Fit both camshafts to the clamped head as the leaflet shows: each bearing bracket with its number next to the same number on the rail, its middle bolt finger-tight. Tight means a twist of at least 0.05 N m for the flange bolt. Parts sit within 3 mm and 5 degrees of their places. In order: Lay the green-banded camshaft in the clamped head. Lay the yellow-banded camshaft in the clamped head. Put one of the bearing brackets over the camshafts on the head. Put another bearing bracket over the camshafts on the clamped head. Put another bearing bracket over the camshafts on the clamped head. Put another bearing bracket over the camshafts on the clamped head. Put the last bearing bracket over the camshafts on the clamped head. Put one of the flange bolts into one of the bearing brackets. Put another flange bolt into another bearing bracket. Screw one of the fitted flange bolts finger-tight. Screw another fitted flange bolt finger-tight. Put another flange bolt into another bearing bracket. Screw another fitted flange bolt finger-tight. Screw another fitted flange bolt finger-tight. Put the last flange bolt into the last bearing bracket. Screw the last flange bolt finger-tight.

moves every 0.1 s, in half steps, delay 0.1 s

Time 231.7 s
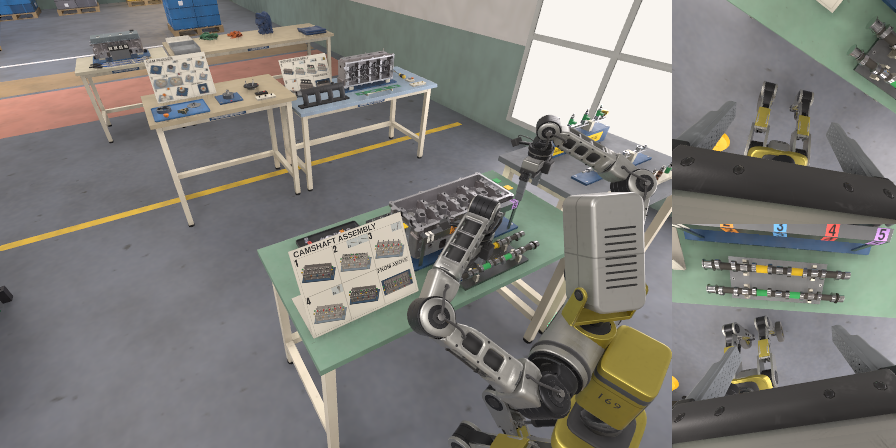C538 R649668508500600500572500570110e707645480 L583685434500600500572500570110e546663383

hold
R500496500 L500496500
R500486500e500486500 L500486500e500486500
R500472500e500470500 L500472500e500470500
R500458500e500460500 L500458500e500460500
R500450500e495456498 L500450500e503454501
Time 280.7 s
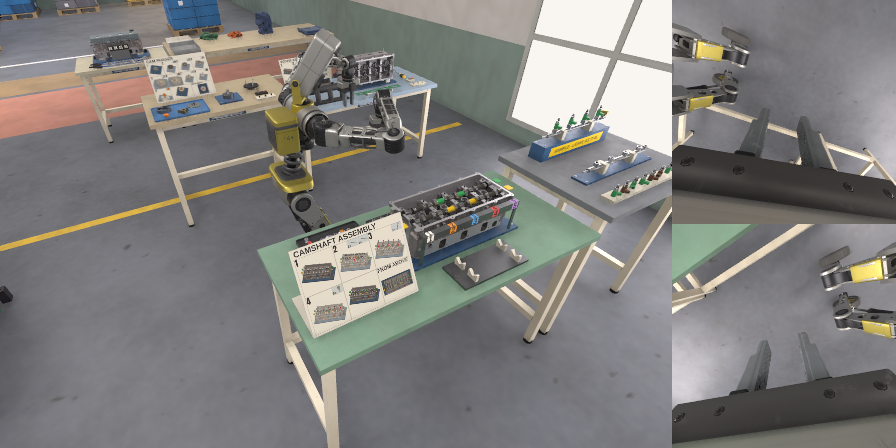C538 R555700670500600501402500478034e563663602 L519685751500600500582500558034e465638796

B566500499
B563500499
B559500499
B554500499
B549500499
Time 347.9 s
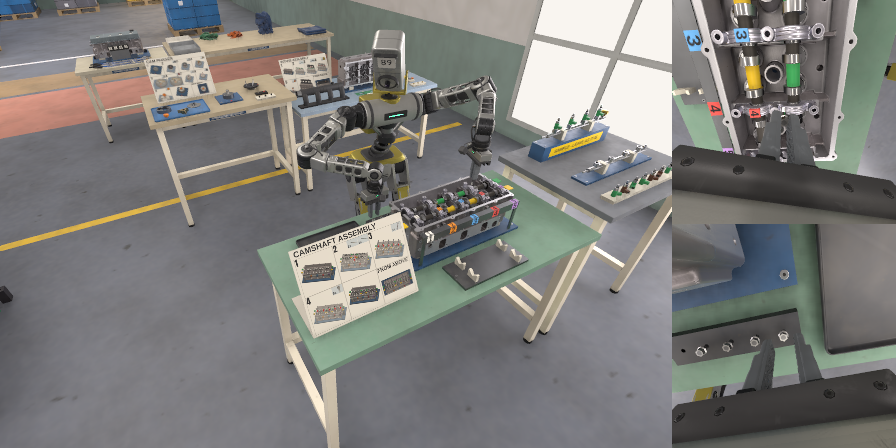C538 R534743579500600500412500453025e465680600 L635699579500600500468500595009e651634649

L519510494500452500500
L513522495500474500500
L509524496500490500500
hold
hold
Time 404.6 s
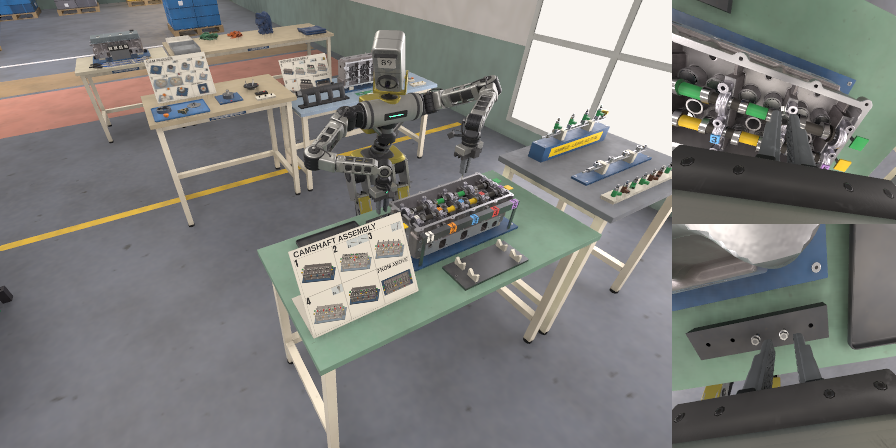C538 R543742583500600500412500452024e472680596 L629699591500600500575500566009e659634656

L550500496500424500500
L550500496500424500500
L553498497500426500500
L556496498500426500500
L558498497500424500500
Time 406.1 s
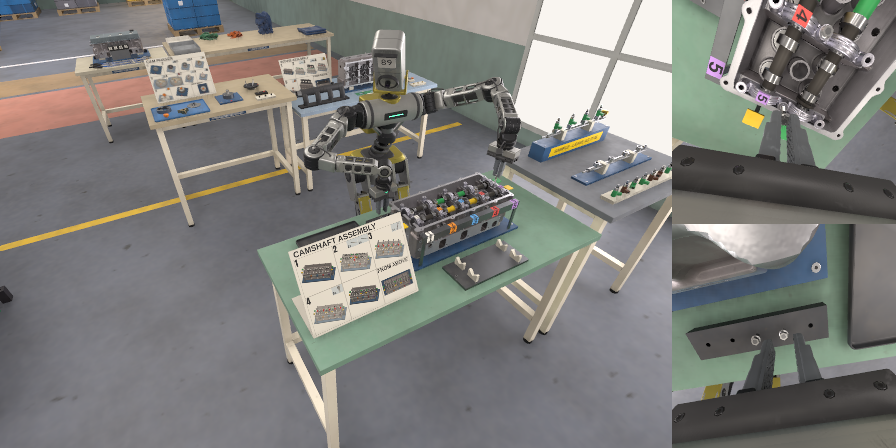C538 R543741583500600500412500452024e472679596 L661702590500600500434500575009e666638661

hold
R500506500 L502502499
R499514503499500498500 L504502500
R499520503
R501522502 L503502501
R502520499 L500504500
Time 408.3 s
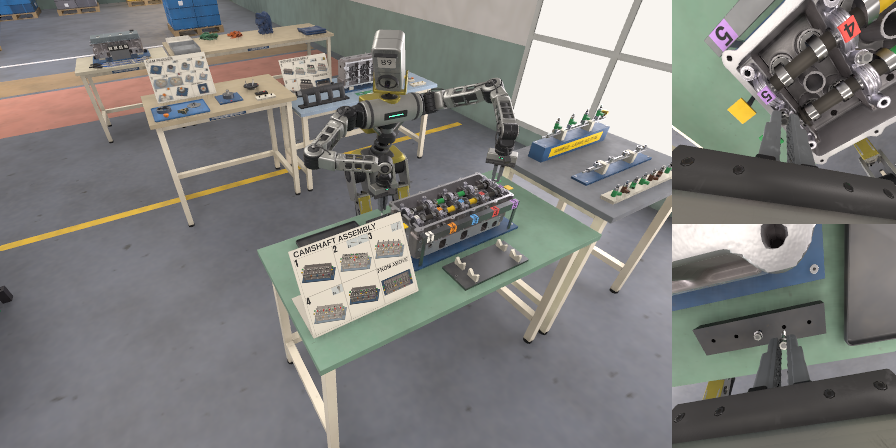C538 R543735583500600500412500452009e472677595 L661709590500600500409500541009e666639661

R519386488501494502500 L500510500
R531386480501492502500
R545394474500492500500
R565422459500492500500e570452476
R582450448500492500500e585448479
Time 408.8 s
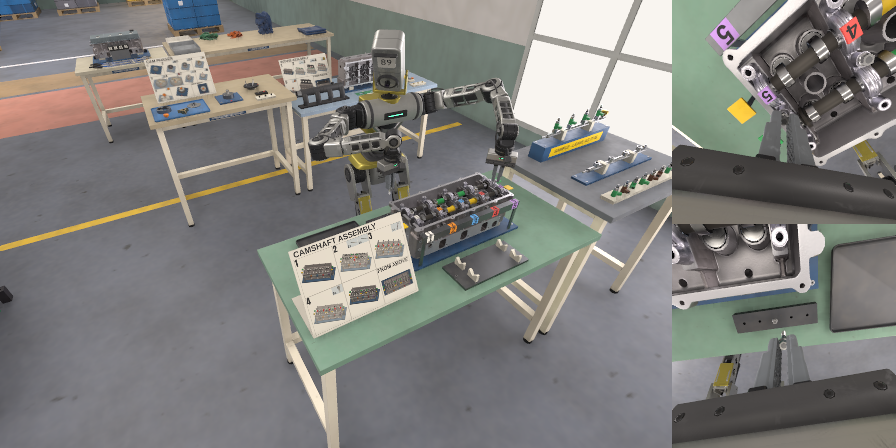C538 R552703578500600500416500445009e485663589 L661709590500600499408501540009e666639661

R594478440500494500500e600464484
R600496438500494500500
R602502433497494499500
R597500432497494499500
R580506442497494499500
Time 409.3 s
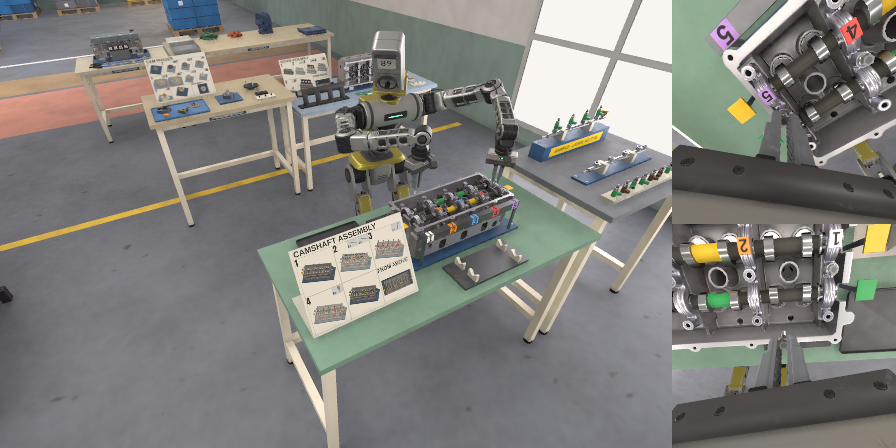C538 R578698562500600501420500440009e516657588 L661709590500600499408501540009e666640661

R562512456497496499500
R540522472497498499500
R522528484
R508522492
hold
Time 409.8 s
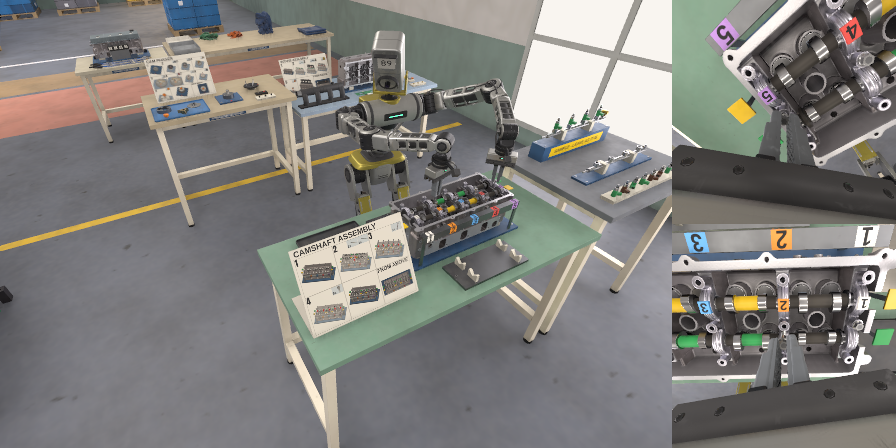C538 R590701554500600500422500438009e529658590 L661709590500600499408500540009e666640661

hold
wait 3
R501502497
hold
hold
R502502499
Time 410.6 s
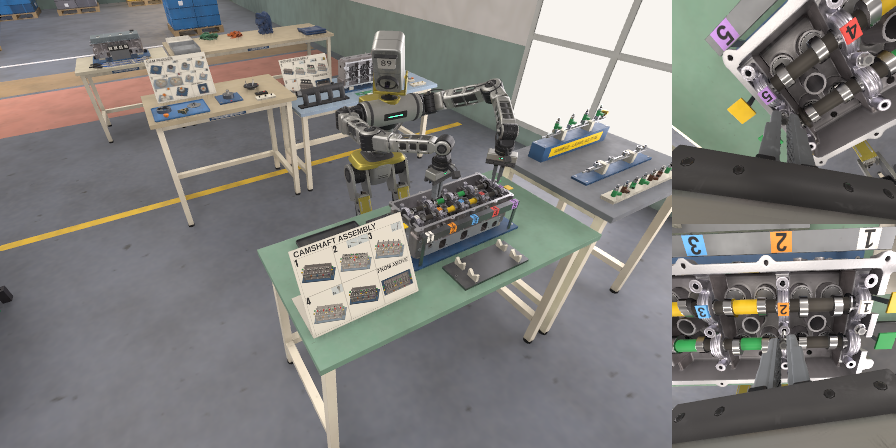C538 R590703553500600500421500438009e529658590 L661709590500600499408501540009e666640661

hold
L500508500
R499502498 L500504500
R497504499 L501498502
hold
L500498500
R500502500 L500502500
R499506498 L500504500
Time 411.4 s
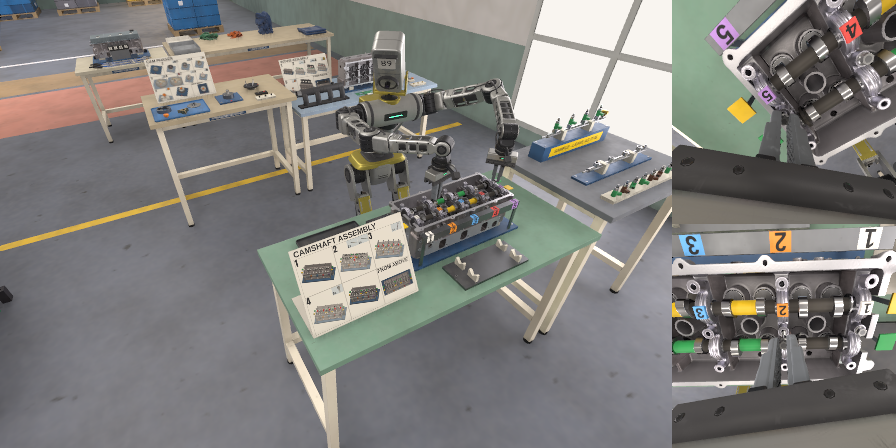C538 R590703553500600500421500438009e529659590 L661709590500600500408500540009e666640661

R497508499 L500508500
R497508499 L501510502
hold
hold
hold
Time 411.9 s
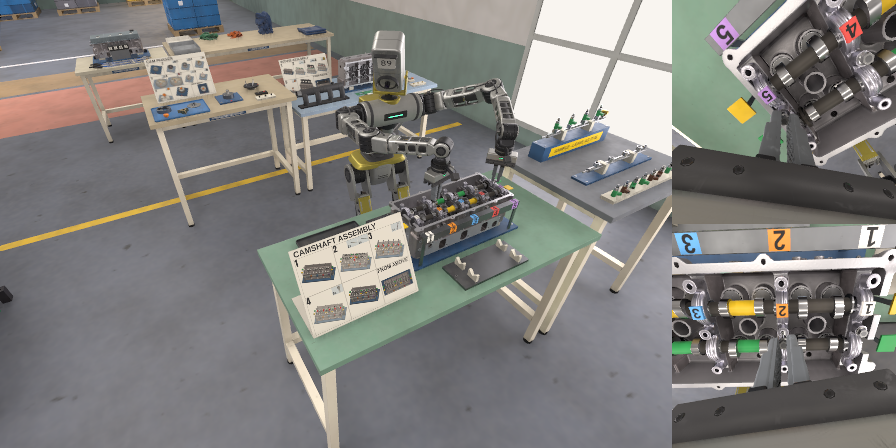C538 R589705553500600500422500438009e528660590 L661709590500600499408501540009e666640661

R502506499500492500500 L502504499
R502512499500482500500 L500498500
R500516500498478501500 L500496500
R499514503498478501500 L499496498
R499514503500480500500 L499500498
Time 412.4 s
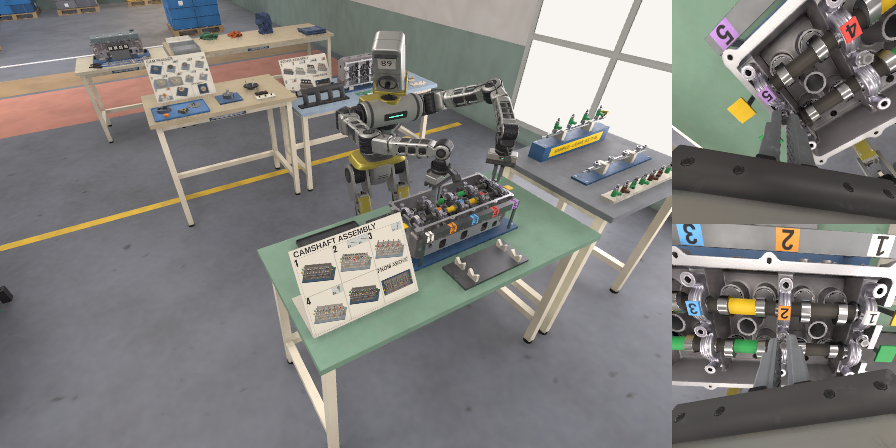C538 R589707553500600500429500430009e528661590 L661709590500600500408500540009e666640661

R500514500502482499500 L499506498
R500512500500488500500 L501510497e498496494
R500510500 L502510499
R500510500 L500506500
R500512500
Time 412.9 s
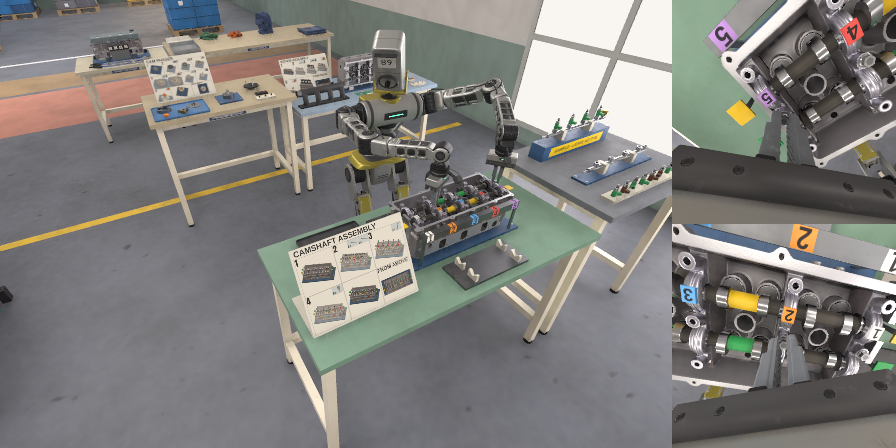C538 R589709553500600499438500421009e527662589 L661710590500600499409500540009e666639660

R500514500
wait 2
R501504497
R501498497
R502496499
hold
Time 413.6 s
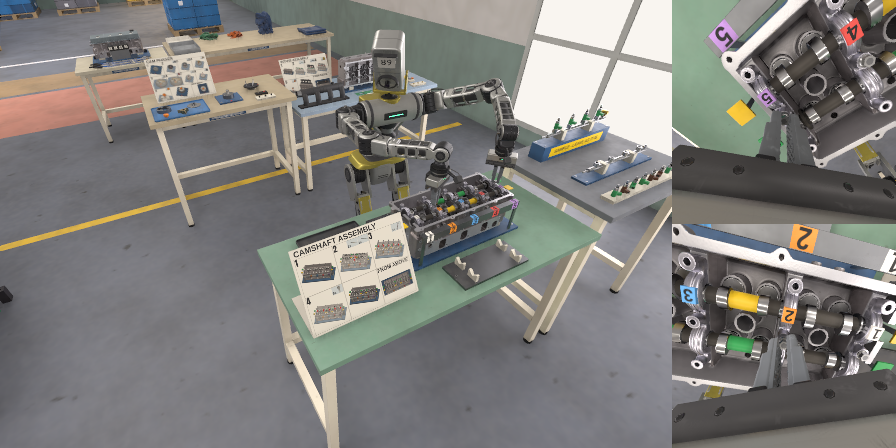C538 R589709553500600500438500421009e527661589 L661710590500600499409500540009e666639660

R501502502
R501508502
R500510500
R498508501
R498504501
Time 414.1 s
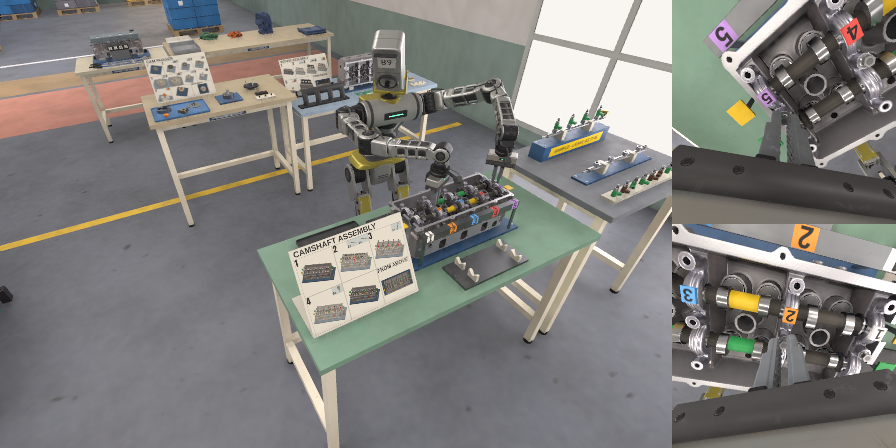C538 R590710553500600499438500421009e527662589 L661710590500600499409500540009e666639660

hold
hold
R498504501503546501500 L503506501502546499500
R498506501503594501500 L503506501502592499500
R498504501501612502500 L503506501500610500500
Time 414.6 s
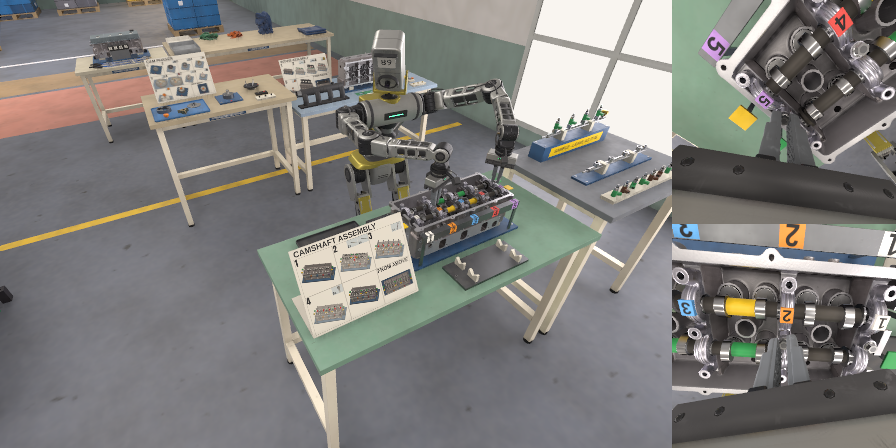C538 R590710554500600500422500438009e527662589 L661710590500600500420500560009e666640660

R498504501501612502500 L501506502500612500500
R497504499501614502500 L501504502502612499500
R497504499500614500500 L501504502502612499500
R497504499500614500500 L501504502500612500500
R497504499500614500500 L501504502500612500500e503508501
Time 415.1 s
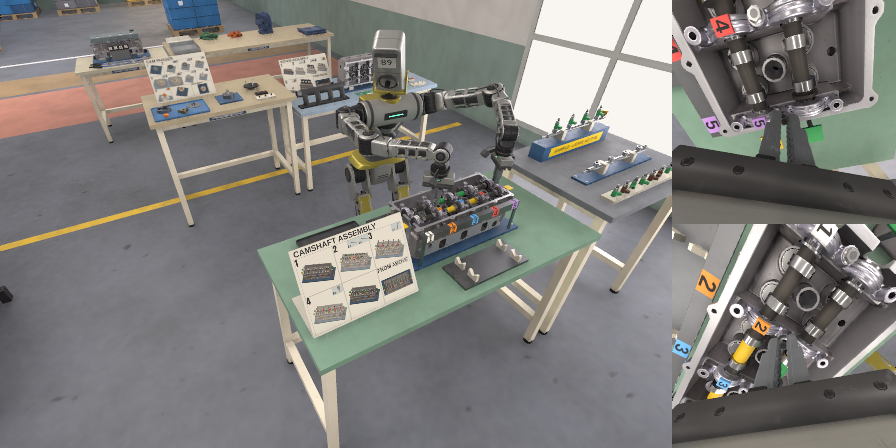C538 R590710554500600500411500546009e527662589 L661710590499600500521500598009e669645661

R497502499500614500500 L501506502501614497500
R496502500502614499500 L499506503501614497500
R496502500503614501500 L499506503500612500500
R496502500501614502500 L499506503502612499500
R497502499501614502500 L501506502502612499500
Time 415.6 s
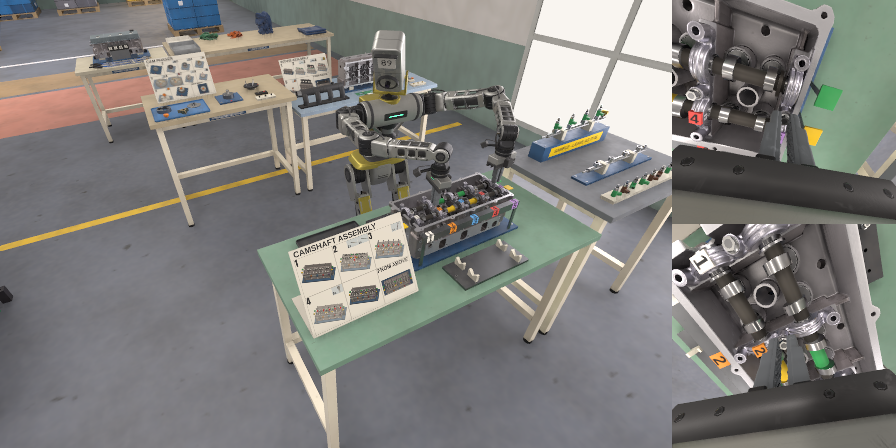C538 R590710553501600500496500600009e527662589 L661710589500600500595500531009e669648661

R498502501501614502500 L502504504502612499500e504508500
R498502501501614502500 L502504504502612499500e503506501
R498502501500614500500 L502504504502614499500e503508501
R498502501501614502500 L502504504502614499500e503510501
R498502501501614502500 L503502503502612499500e503508501
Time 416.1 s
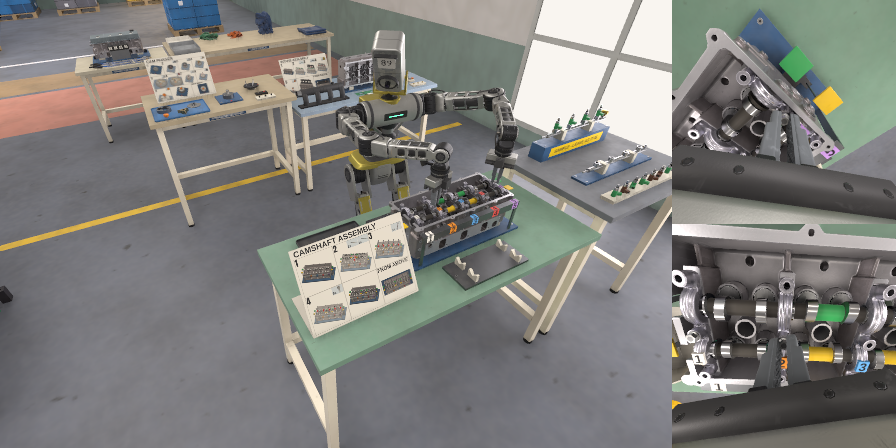C538 R590710553501600500579500561009e527662589 L661710589500600499581499441009e670649661

R498502501500612500500 L503502503502612499500e502508499
R498500501500612500500 L503502503502612499500e503508501
R499500503501612502500 L503502503502612499500e503508501
R499498503501612502500 L503502503502612499500e503508501
R499498503502612499500 L503502503500612500500e503506501
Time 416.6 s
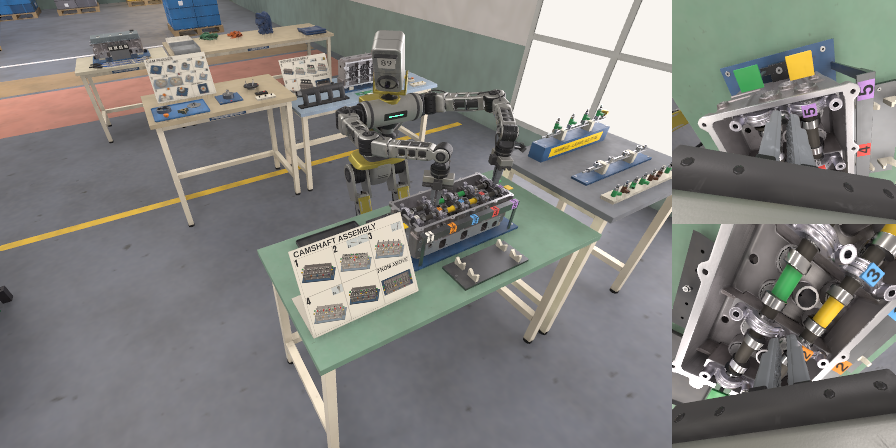C538 R590710553500600499592500461009e527662589 L661710590500600500490500401009e671651661

R499498503502614499500 L503500501499612498500
R499498503500614500500 L503500501499612498500
R499496503501612502500 L503500501499612498500
R499496503502612499500 L503500501499610498500
R499496503500604500500 L503500501500604500500
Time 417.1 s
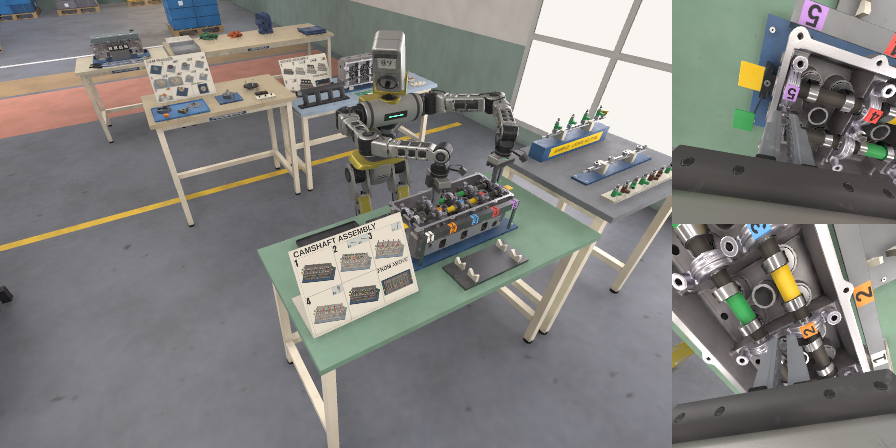C538 R590710553500600500501500400009e527662589 L661710590500600500405499469009e671654661

R499496503500566500500 L503500501500566500500
hold
hold
hold
R500500500500500500500
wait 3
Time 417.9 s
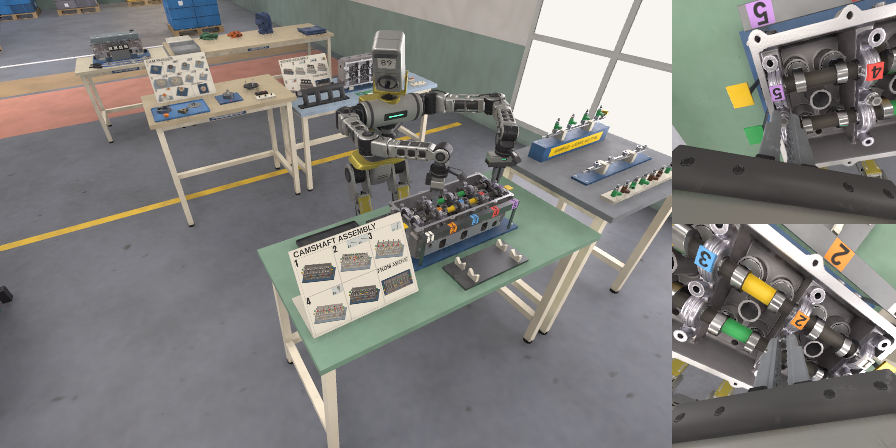C538 R590710553500600500471500404009e527662589 L661710590499600500400499498009e672655661

R500500500500500500515 L503500501499500498514
R500500500500500500509 L503500501499500498509
L501498502500498500500
hold
R500498500500480500500 L499500498500482500500
R498496501501436502500 L499500498500438500500
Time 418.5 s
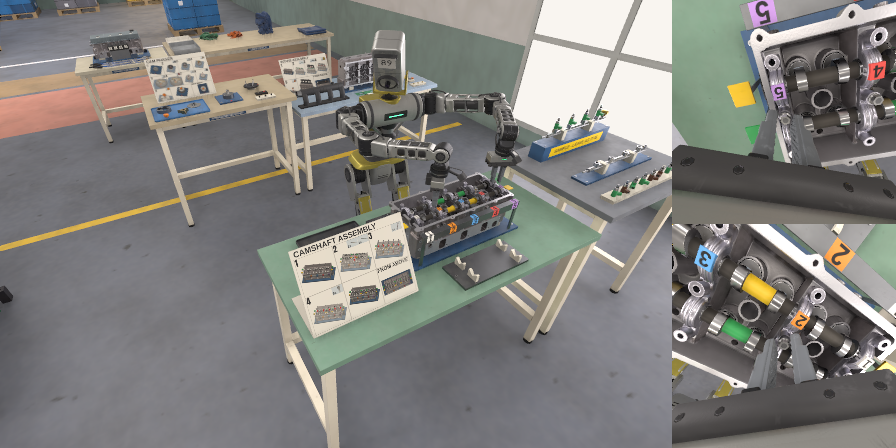C538 R590710553500600500473500404018e527662589 L661710590500600500400500496018e672655662

R500496500501400502500 L497500499500400500500
R502498499500386500500 L497500499500386500500
R502500499500384500500 L500500500500384500500
R500500500500384500500 L502500499500382500500e497488499
R500500500500384500500 L500500500500382500500e497486499
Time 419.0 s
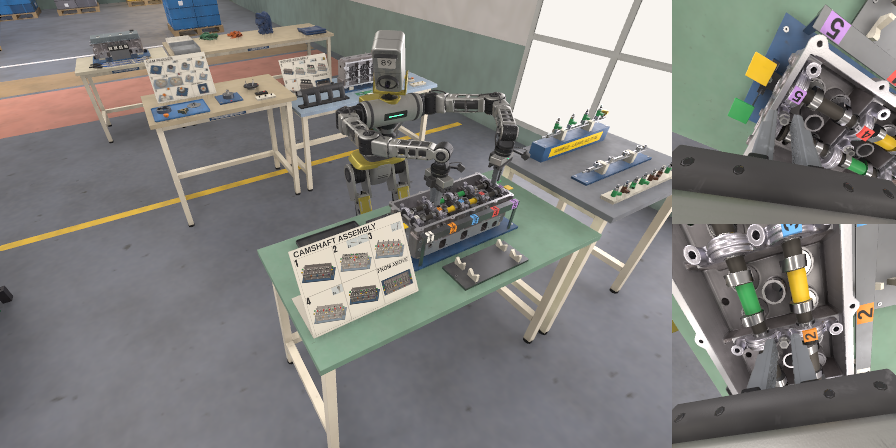C538 R590710553500600500554500416018e528662590 L661710590500600500436500423018e671654661

R500500500500384500500 L500498500500384500500e498490501
R500502500500384500500 L500500500500384500500e498494501
R500500500500384500500 L500500500500384500500e498494501
R500500500500384500500 L500500500500384500500e498492501
R500500500500384500500 L499498498500384500500e496492502
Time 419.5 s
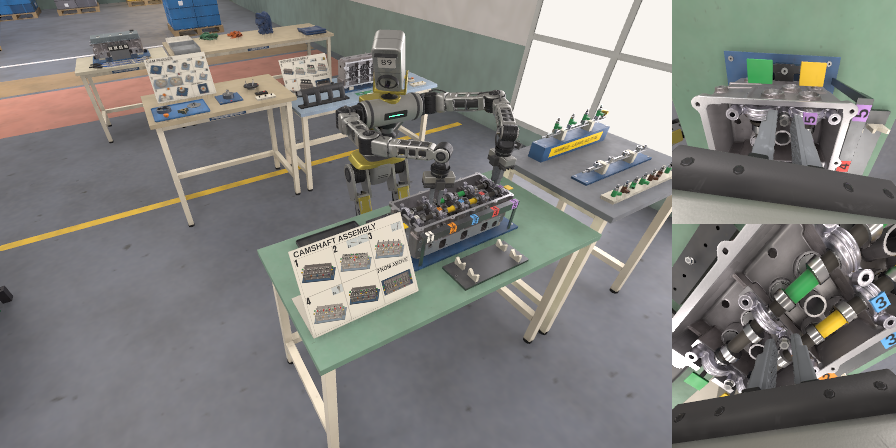C538 R590710553500600500600500508018e527662589 L661710590500600500539500408018e671651661

R500502500500382500500 L499500498500384500500e496492500
R500500500500382500500 L500500500500384500500
R500498500500384500500 L500500500500384500500
R499500498500384500500 L500500500500384500500
R501502497500384500500 L500500500500384500500
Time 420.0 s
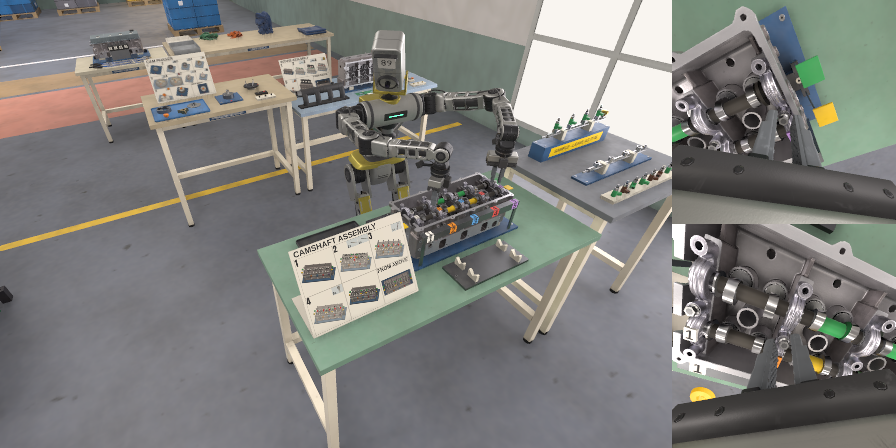C538 R590710553500600500538500592018e527662589 L661710590500600500600500492018e670649661

R502502499500384500500 L499500498499384498500
R503500501500384500500 L499500498500384500500e495484498
R500498500500384500500 L500498500500384500500
R498498501500384500500 L500498500500384500500
R498500501501384502500 L498502501500384500500
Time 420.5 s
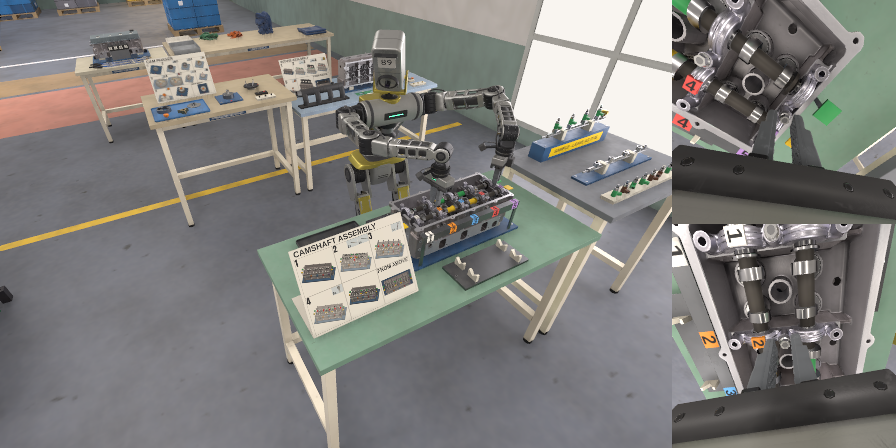C538 R590710553500600500428500569018e527662589 L661710589500600500544500590018e669646661

R500500500501384502500 L500500500500384500500
R500500500500384500500 L500498500500384500500
R500500500500402500500 L500500500500400500500e493486499
R500500500500446500500 L500500500500446500500
L500500500500484500500
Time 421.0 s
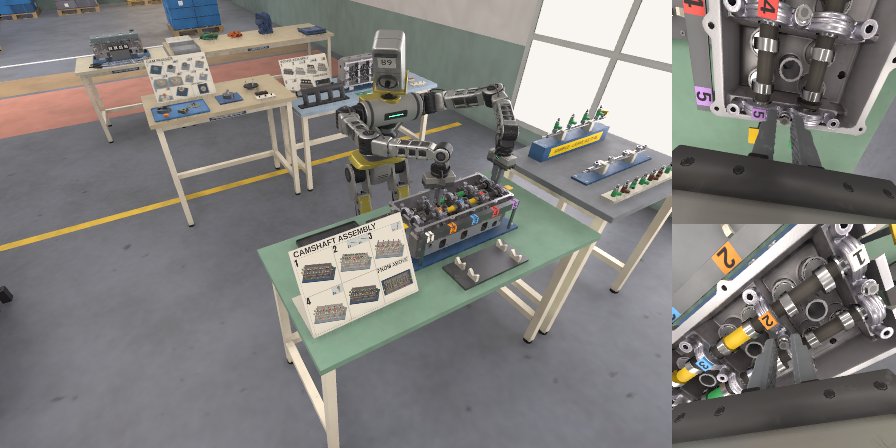C538 R590710553500600500401500484018e528662590 L661710589500600500454500589018e668644660

R500500500500498500500
hold
hold
R500500500500500500482 L500500500500500500482
hold
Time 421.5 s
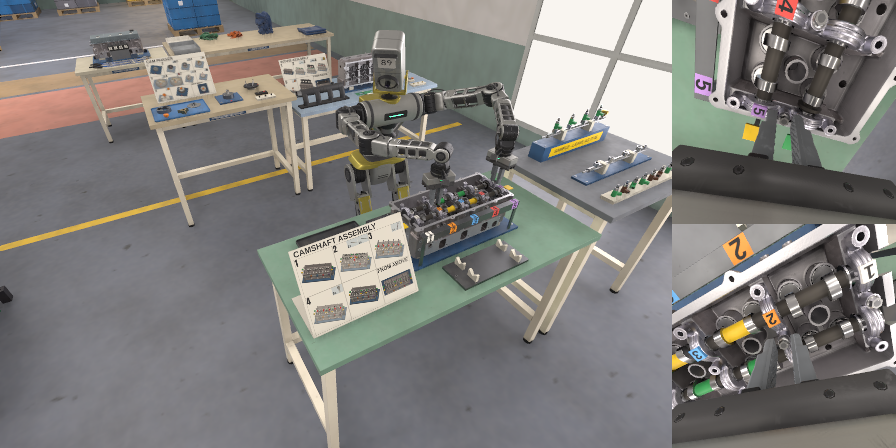C538 R590710553500600500403500476009e528662590 L661710589500600500448500585012e668643660

hold
hold
R500500500500520500500 L502500499500518500500
R500500500500564500500 L500500500500564500500
R498500501500600500500 L500500500500602500500
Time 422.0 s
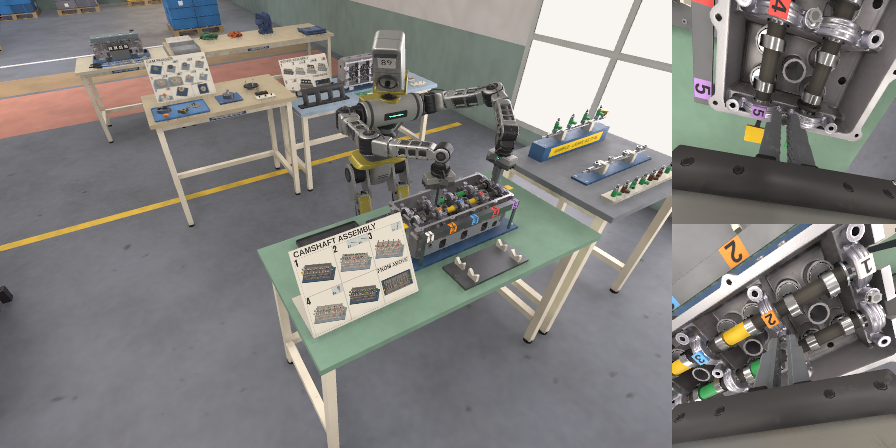C538 R590710553500600500401500488009e528662590 L661710589500600500458500591009e668644660

R498500501500614500500 L500498500500614500500
R498500501500616500500 L500498500500616500500
R500500500500616500500 L502500499500618500500
R500500500500616500500 L502500499500618500500e502506499
R500500500500618500500 L501500497500616500500e500504500
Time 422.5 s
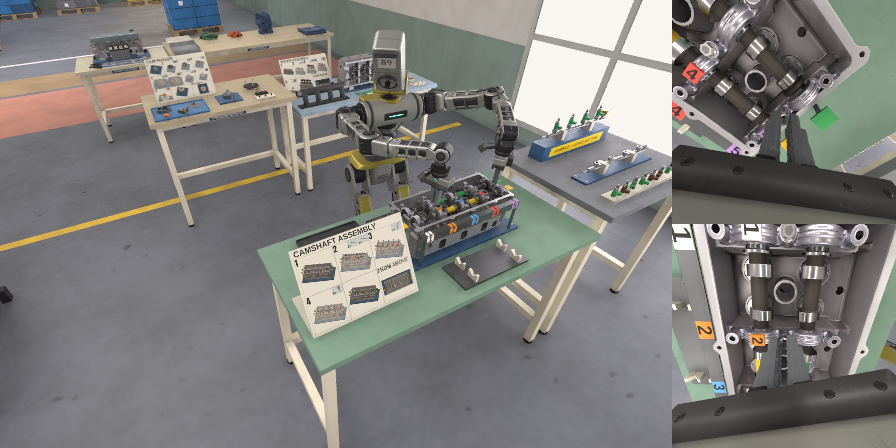C538 R590710553500600500451500587009e528662590 L661710590500600500568500573009e669647661

R500500500500618500500 L501500497500616500500e502508499
R500500500500616500500 L501500497500618500500e503510501
R500500500500616500500 L501500497498618501500e503508501
R500500500500616500500 L501500497498616501500
R500500500500616500500 L501500497498616501500
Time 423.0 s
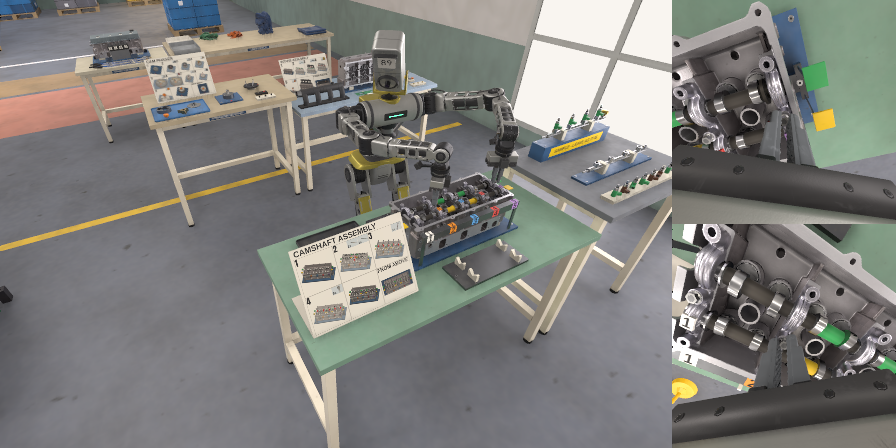C538 R590710554500600500555500584009e528662590 L661710590500600501596500473009e670650661

R499500498500618500500 L501500497498618501500
R499500498500618500500 L501500497500618500500
R499500498500616500500 L501500497500616500500
R499500498500616500500 L499500498498616501500e501502502
R499500498500618500500 L499500498498618501500e501500502
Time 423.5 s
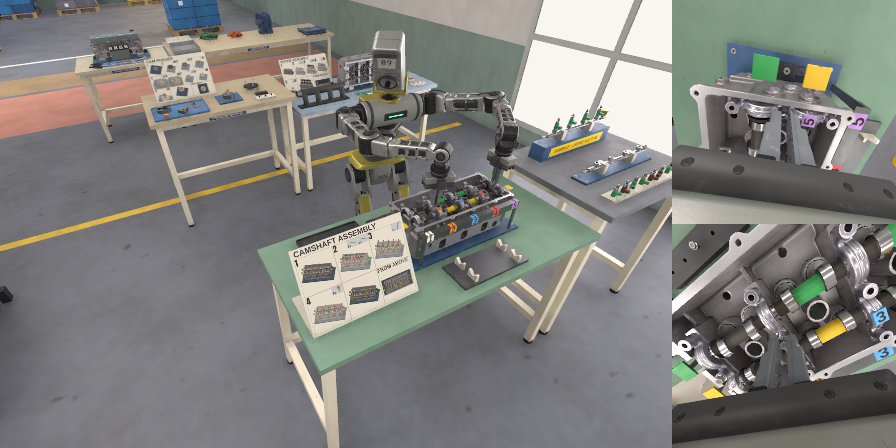C538 R590710554500600500600500490009e528662589 L661710590500600500520500402009e671652661

R499500498500618500500 L500500500500618500500
R499502498500616500500 L500500500500618500500
R499502498500616500500 L500500500500616500500
R499502498501618502500 L499500498500616500500
R499502498501618502500 L500500500500618500500
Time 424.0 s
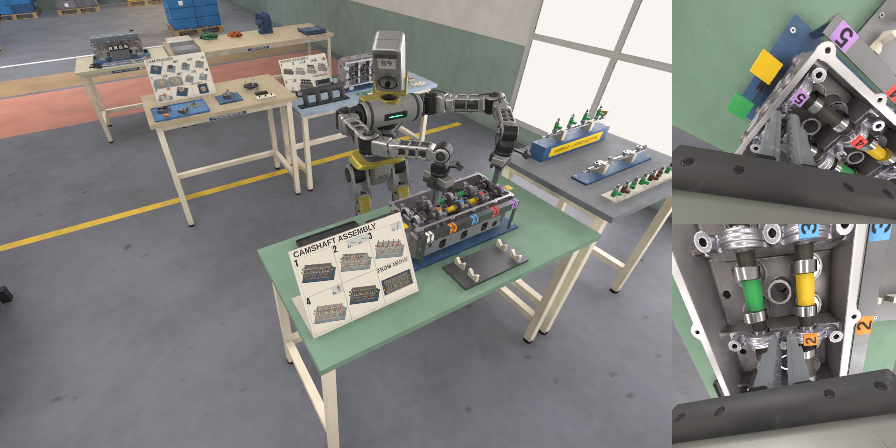C538 R590710553500600500536500407009e528662590 L661710589500600500422500438009e671654661

R499502498500616500500 L500502500500618500500e500500500
R499500498500598500500 L500502500500598500500
R500500500500554500500 L502502499500554500500
hold
hold
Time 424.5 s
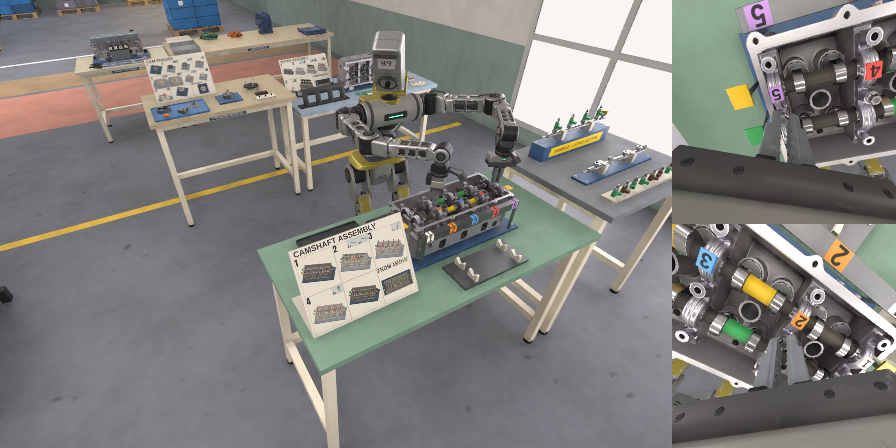C538 R590710553500600500470500405009e528662590 L661710589500600500400500501009e671655661

R500500500501500502515 L502502499500500500515
R500500500500500500509 L502502499500500500509
hold
R498500501500500500500
R500502500500496500500 L498498501500496500500
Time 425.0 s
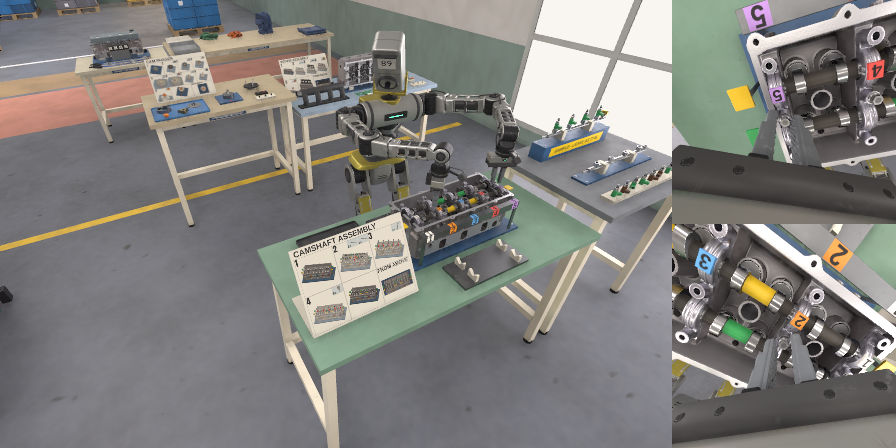C538 R590710553500600500470500405018e528662590 L661710589500600500400500501018e671655661

R500500500500460500500 L498500501500460500500
R500500500500416500500 L500500500500414500500
R500500500500390500500 L500498500500390500500
R502500499500384500500 L500498500500384500500
R500500500500384500500 L500500500500384500500e498490501
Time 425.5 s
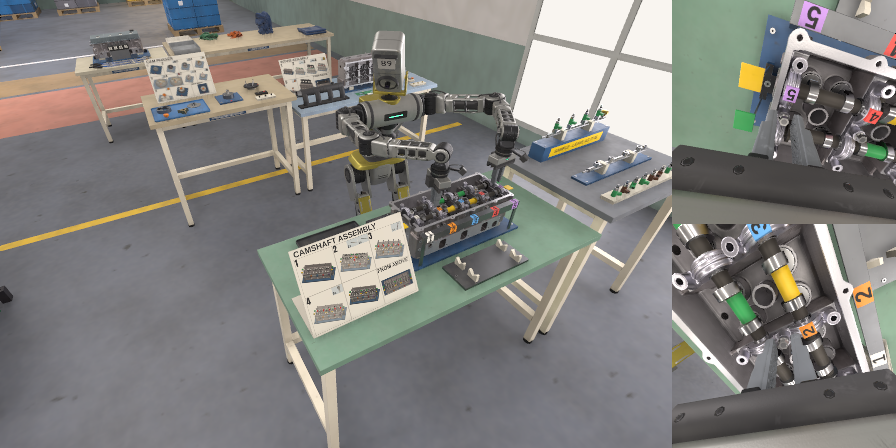C538 R590710553500600500543500410018e528662590 L661710589500600500426500433018e671654661

R500500500500384500500 L500500500500384500500e498488501
R500500500500384500500 L500498500500384500500e498490501
R500500500498384501500 L500500500500384500500
R500500500500384500500 L502500499500384500500
R499500498500384500500 L500500500500384500500
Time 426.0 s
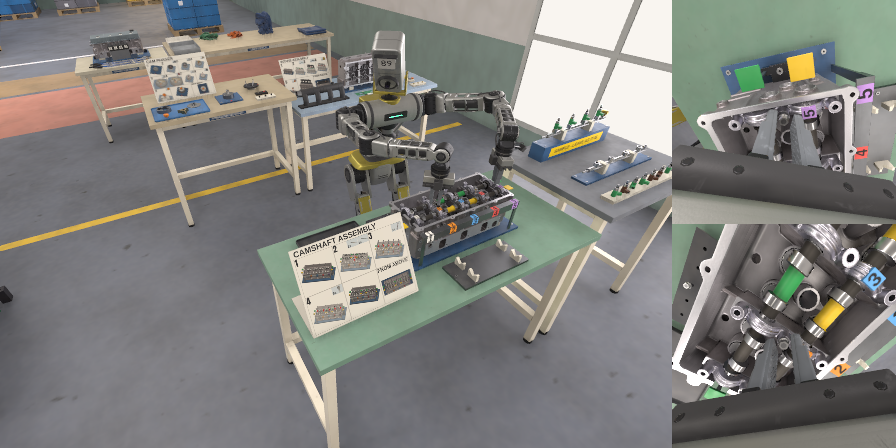C538 R590710553500600500599500485018e528662590 L661710589500600500514500401018e671652661

R500500500500382500500 L500500500500384500500
R498500501500384500500 L500500500500384500500
R500500500500384500500 L500498500500382500500e498486501
R500500500500384500500 L500498500500382500500e496484500
R501500502500384500500 L500500500500384500500e496488500
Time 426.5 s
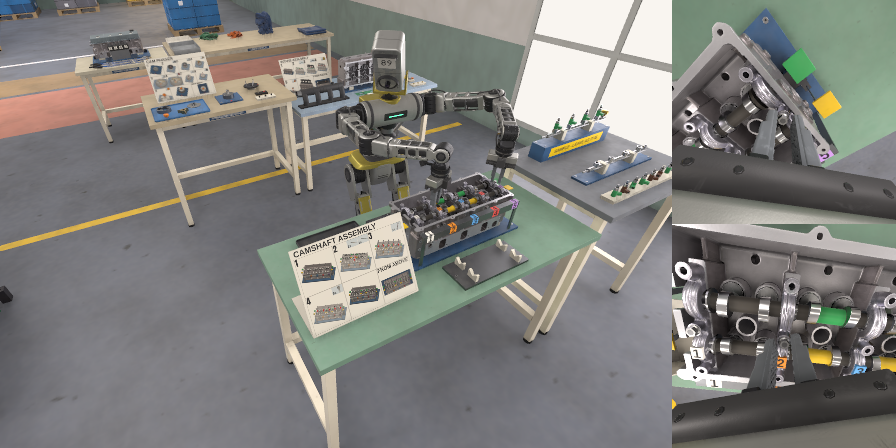C538 R590710553500600500550500587018e528662590 L661710589500600500598500478018e670649661

R500500500500384500500 L498500501500384500500
R500498500502384499500 L498498501500384500500
R500500500502384499500 L498500501500384500500
R500502500500382500500 L500500500500384500500
R500502500500382500500 L500500500500384500500
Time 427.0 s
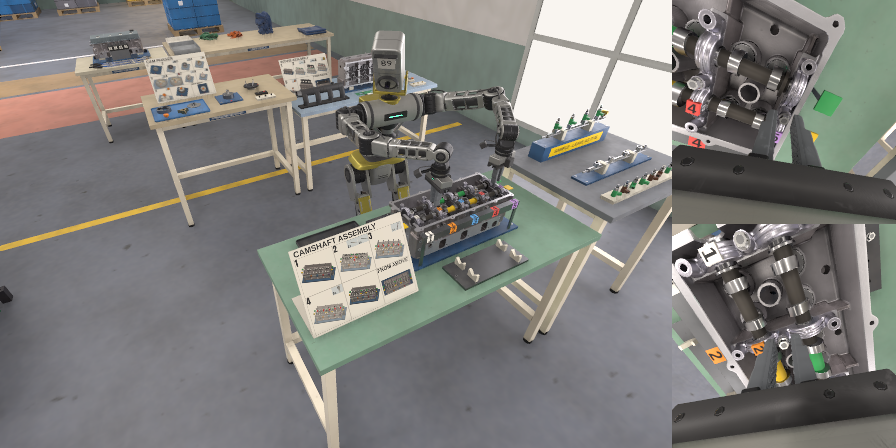C538 R590710553500600500446500584018e528662590 L661710589500600500565500576018e669648661

R498500501500384500500 L500500500500384500500e495486498
R500500500500384500500 L500500500500384500500e492484497
R500500500500384500500 L499500498500384500500e494486496
R500500500500388500500 L500502500500386500500e494488496
R500500500500424500500 L502500499500422500500
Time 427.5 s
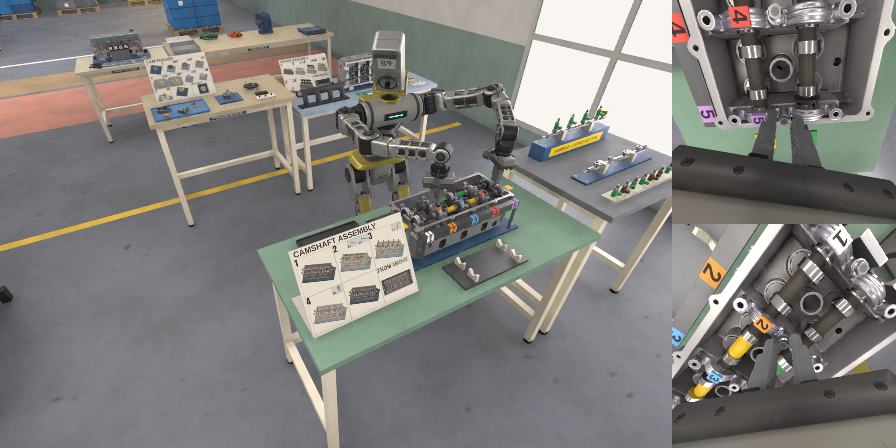C538 R590710553500600500400500502018e528662589 L661710589500600500473500596018e668645661

R498502501500468500500
L500500500500494500500
R500500500
hold
hold
hold
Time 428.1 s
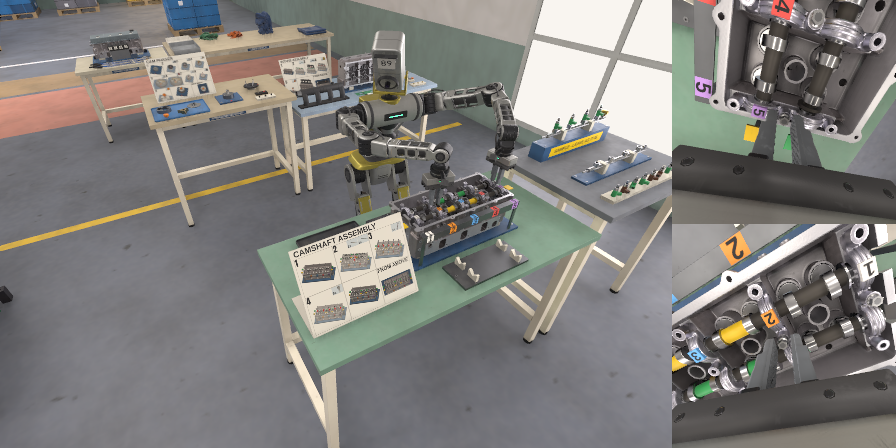C538 R589710554500600500402500478018e527662589 L661710589500600500450500587018e668644661

hold
R500498500
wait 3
R500500500500500500482 L500500500500500500482
hold
L502500499500500500500
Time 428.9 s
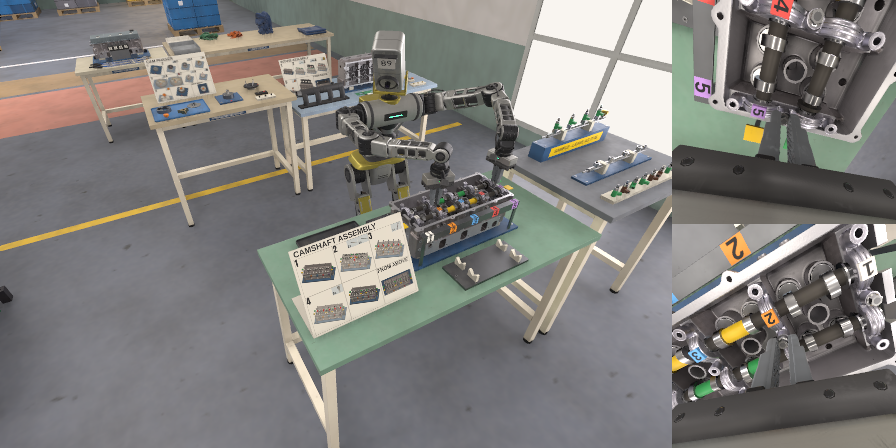C538 R590710554500600500402500478009e527662589 L661710589500600500450500587009e668644661

hold
R498500501500518500500 L502500499500518500500
R498500501501562502500 L502500499500562500500
R498500501501600502500 L502500499500600500500
R498500501500616500500 L502498499500616500500
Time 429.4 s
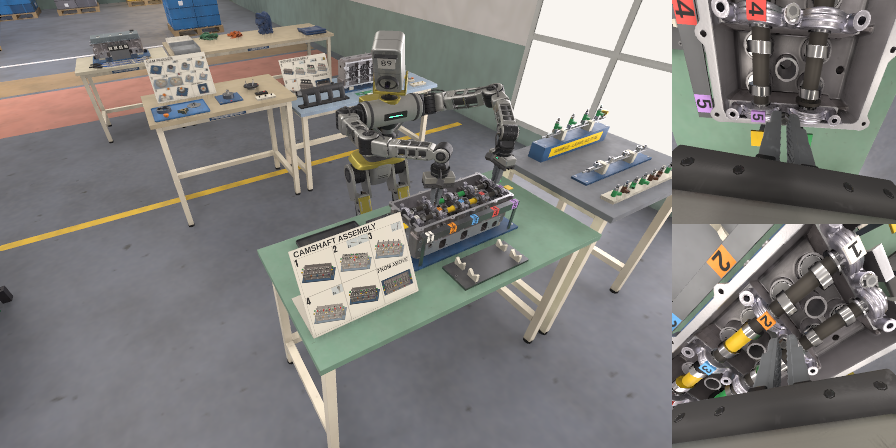C538 R590710554500600500402500519009e528662589 L661710590500600500489500599009e668645661

R498500501500618500500 L502498499500618500500
R497500499500618500500 L502498499500618500500
R497500499500618500500 L504500498497618499500e503506501
R498500501500618500500 L502498499498616501500e503504501
R498500501500616500500 L502498499500616500500e504506500
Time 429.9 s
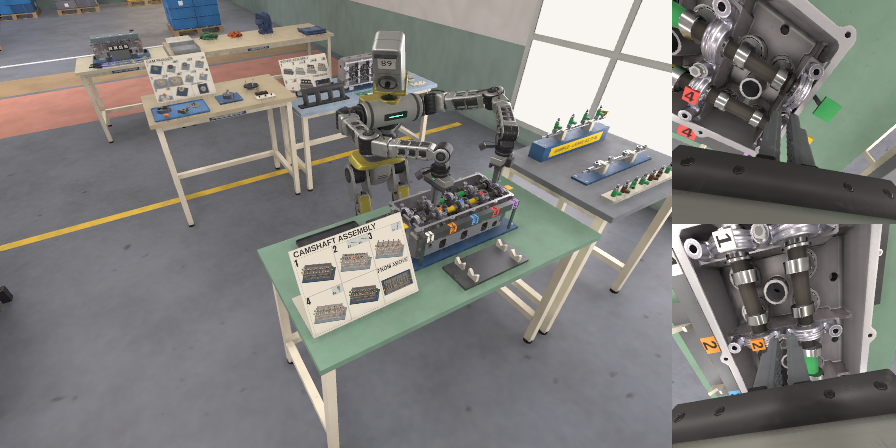C538 R590710553500600500472500596009e527662589 L661710590500600501583500555009e669648661

R498500501502616499500 L501498497499618498500e504508500
R498500501502618499500 L503498497497618499500e503508501
R499500503501618502500 L503500497498618501500
R499500503501618502500 L503500497498618501500
R499500503500618500500 L501500497498618501500
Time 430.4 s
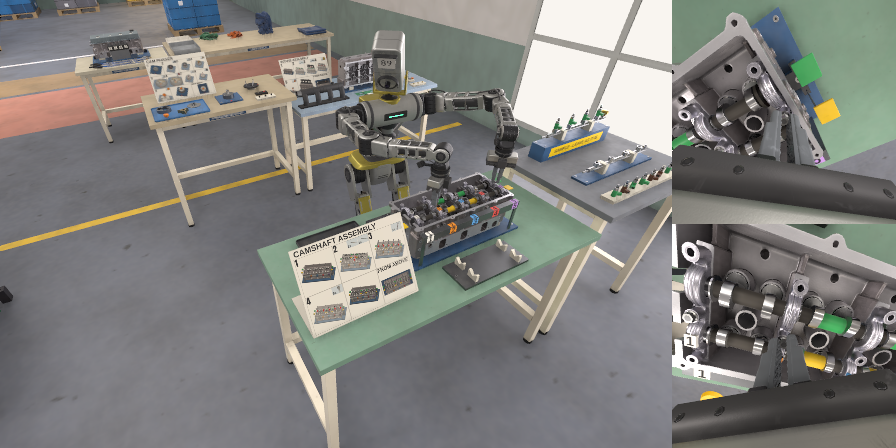C538 R590710553500600499572500570009e527662589 L661710590500600501587500452009e670651661

R499500503502616499500 L501500497498616501500
R499500503502616499500 L501500497498616501500
R499500503503618501500 L501500497498618501500e500502500
R499500503503618501500 L501500497498618501500
R499500503500618500500 L499500498500618500500
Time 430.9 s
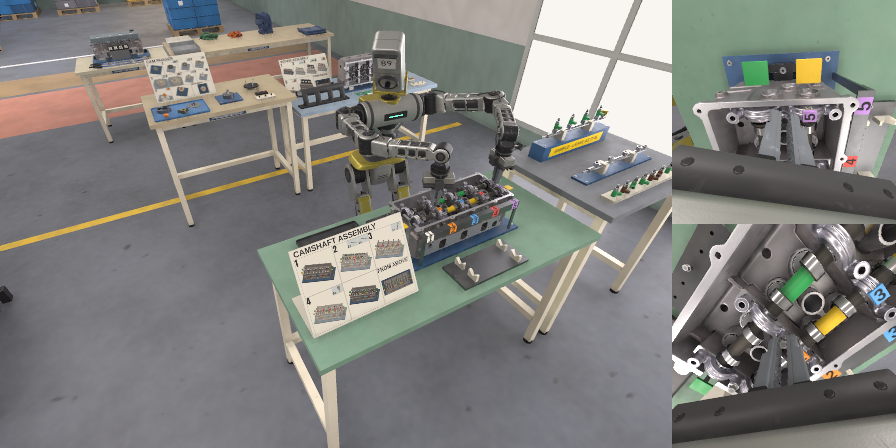C538 R590710553500600500598500479009e527662589 L661710590500600500509500400009e671652661

R501500502500616500500 L499498498500618500500
R501500502502616499500 L499498498498618501500
R501500502502616499500 L500500500498618501500
R501500502502616499500 L500500500500616500500e501500502
R501500502500616500500 L500500500500616500500
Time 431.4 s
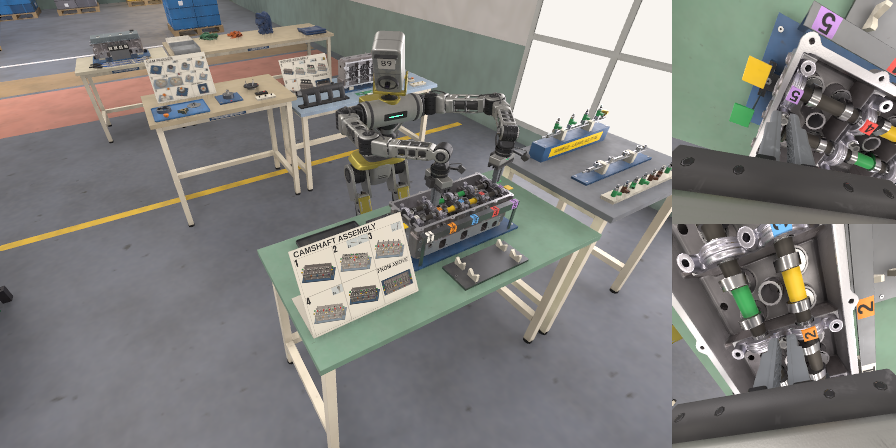C538 R590710553500600500516500401009e527662589 L661710589500600500410500456009e671654661

R500500500500598500500 L500500500500598500500
R500500500500554500500 L502500499500554500500
hold
R500500500500502500500
hold
